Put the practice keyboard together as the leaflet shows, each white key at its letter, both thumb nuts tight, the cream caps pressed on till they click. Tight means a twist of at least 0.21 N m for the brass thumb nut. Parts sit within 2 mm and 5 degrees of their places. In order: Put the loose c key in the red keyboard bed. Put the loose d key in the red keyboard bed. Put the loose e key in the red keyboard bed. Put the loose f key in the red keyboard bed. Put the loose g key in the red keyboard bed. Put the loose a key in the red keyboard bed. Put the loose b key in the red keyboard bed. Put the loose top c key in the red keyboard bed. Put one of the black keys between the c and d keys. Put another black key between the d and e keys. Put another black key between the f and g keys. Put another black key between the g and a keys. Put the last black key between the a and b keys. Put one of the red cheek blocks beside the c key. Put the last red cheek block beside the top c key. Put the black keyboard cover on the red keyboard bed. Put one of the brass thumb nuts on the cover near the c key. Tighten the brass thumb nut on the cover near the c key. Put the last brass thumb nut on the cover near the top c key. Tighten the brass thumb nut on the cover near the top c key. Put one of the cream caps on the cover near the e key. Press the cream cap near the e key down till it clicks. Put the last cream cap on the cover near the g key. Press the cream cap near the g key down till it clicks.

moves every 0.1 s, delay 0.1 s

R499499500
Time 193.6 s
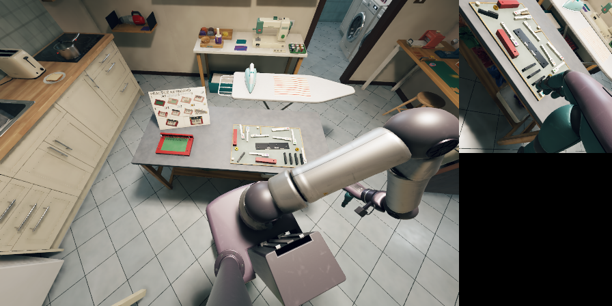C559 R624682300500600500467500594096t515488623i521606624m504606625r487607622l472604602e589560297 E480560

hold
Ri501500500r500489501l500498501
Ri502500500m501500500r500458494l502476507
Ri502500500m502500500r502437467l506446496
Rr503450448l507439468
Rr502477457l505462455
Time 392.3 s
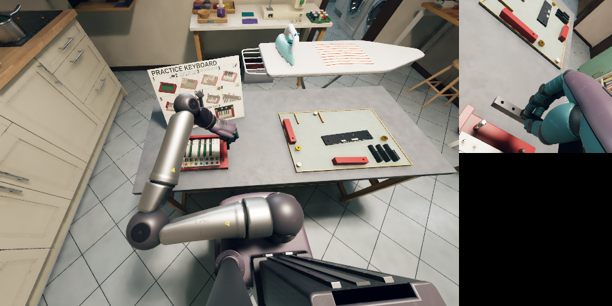C559 R493634347506600499600494504006t515537625i523558625m507558625r490543556l478542551e447608261 E496560

R410500500e503470497
R415502500e505455501
R424507500e506455506
R443515500e504472508
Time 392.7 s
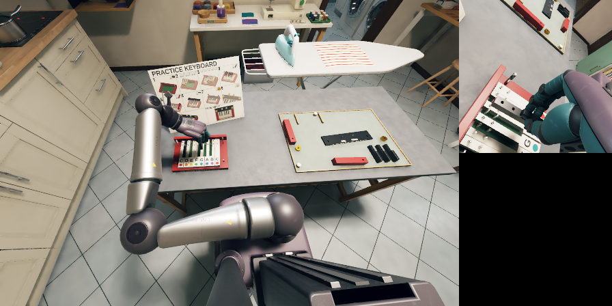C559 R464635348506600498600494503006t515537625i523558625m507558625r490543556l478542551e447602259 E496560

R465523500e501492506
R484524500e499504503
R495517500e498509502
Re499505501
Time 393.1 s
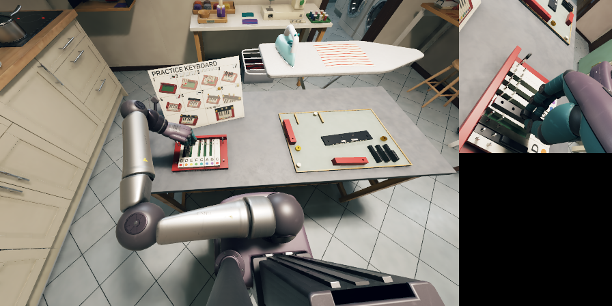C559 R452642348506600498600494503006t515537625i523558625m507558625r490543556l478542551e448596261 E496560

hold
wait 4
R502499499
hold
hold
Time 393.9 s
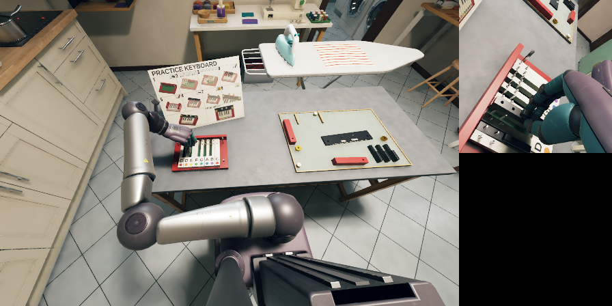C559 R452643348506600498600494503006t515537625i523558625m507558625r490543556l478542551e448597261 E496560

hold
R501503499500501501500
R501507498
R501509497501500502500
R501508497
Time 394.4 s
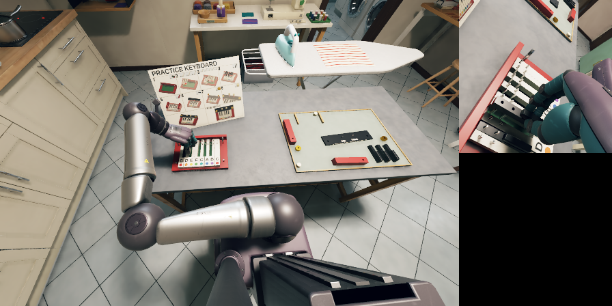C559 R452644348505600498600495502006t515537625i523558625m507558625r490543556l478542551e448597261 E496560

R501506498
R501505499
R501504500
R501503499
